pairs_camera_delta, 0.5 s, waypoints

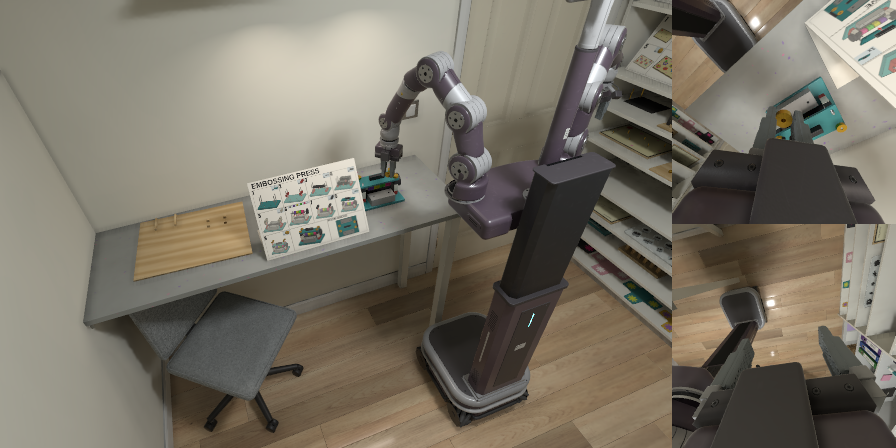R 985 -411 1587, 6 76 65, 94 -26 22, 94. L 203 -200 1590, 5 76 64, -90 -25 37, 24. Base. Camera 1094, -5 -76 -65

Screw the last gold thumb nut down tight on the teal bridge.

R: position x=+0 y=+0 z=+0 | L: position x=-26 y=-30 z=+71 rotation rx=-1.1 ry=-17.7 rz=-15.1 grip=-10 | base forward=+0 left=+0 turn_left=+0.0
